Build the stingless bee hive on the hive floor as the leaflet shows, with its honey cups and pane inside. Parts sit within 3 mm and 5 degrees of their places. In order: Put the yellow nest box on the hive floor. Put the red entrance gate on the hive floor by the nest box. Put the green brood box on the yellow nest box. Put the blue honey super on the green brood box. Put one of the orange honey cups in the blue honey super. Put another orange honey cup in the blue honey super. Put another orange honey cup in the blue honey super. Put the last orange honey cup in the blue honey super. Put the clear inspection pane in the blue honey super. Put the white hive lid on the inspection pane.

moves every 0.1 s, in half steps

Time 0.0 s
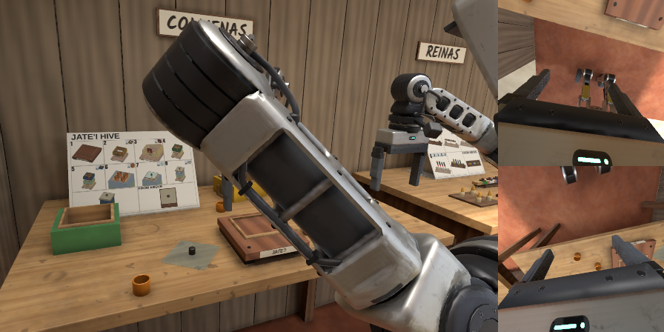C515 R585560420500600500408500461110e649537425 L505561388500600500592500539110e490507318

hold
B503500501
B511500504
B523500508
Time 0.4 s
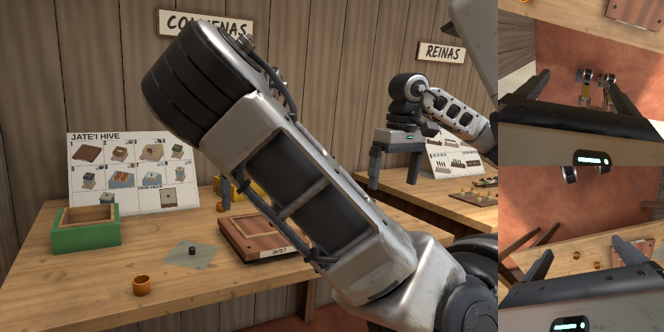C515 R583560422500600500408500460110e648537427 L504561390500600500592500540110e489507319

B534500512
B544501516
B552501519
B559501521
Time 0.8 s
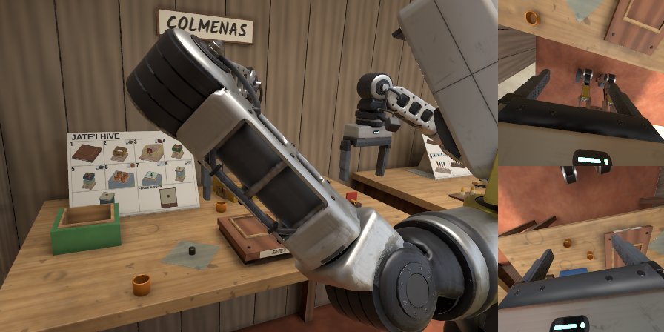C515 R569560440500600500410500456110e636537446 L492561403500600500590500544110e482507330

B563501523
B566502524
B567502524
B565501523
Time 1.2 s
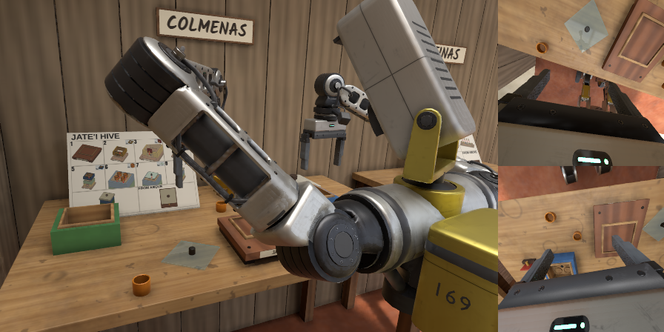C515 R549560463500600500414500450110e615537473 L474561421500600500586500551110e470507347

B562501522
B557501521
L500500498 B550501519
B541501515
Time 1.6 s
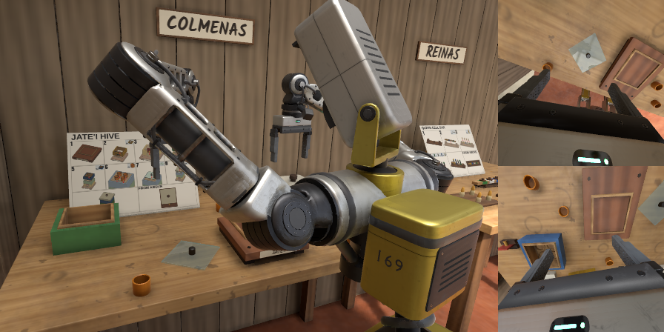C515 R530560482500600500417500444110e595537497 L458562435500600500583500556110e458507362

B531501511
B520500507
B509500504
hold
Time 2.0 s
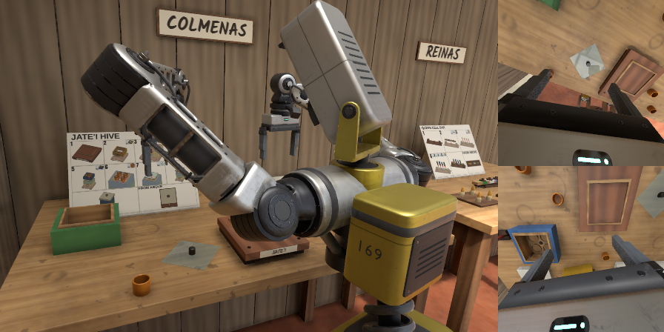C515 R524560487500600500418500443110e586537505 L453561439500600500582500557110e453507367

hold
hold
hold
hold
hold
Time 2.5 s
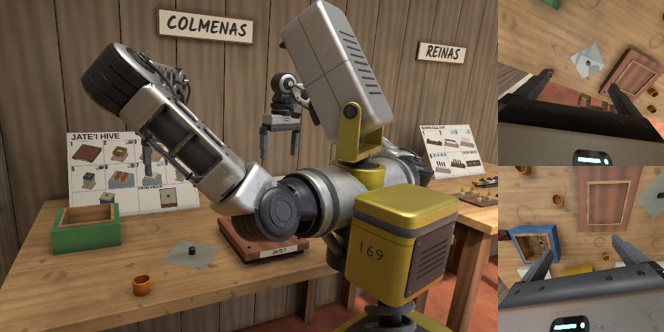C515 R525560487500600500418500443110e586537505 L454561439500600500582500557110e453507367

R499504513498514499500e506492499
R499510529495530497500e518482498
R495518547493548498500e523472494
R489522558491562498460e520468491
